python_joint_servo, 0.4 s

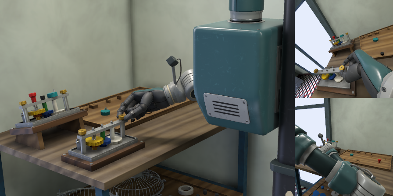R joints 17 57 -40 135 -155 34 -77, 442 -19 90, 13 88 -45, 99 -14 0, 4, tips 14 34 123, 15 62 125, 7 45 62, -10 43 56, -22 42 51. Torso joints 632. Camera -473 955 518, 62 -73 -27, -77 -64 -3
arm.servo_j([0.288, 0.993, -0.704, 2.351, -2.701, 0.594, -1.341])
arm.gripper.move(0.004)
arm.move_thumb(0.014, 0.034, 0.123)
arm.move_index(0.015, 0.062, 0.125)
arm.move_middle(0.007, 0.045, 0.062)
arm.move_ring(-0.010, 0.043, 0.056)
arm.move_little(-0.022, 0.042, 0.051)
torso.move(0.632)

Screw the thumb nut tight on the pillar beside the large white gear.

arm.servo_j([0.324, 1.008, -0.741, 2.341, -2.689, 0.572, -1.337])
arm.gripper.move(0.000)
arm.move_thumb(0.022, 0.070, 0.105)
arm.move_index(0.024, 0.025, 0.104)
arm.move_ring(-0.011, 0.043, 0.055)
arm.move_little(-0.021, 0.042, 0.051)
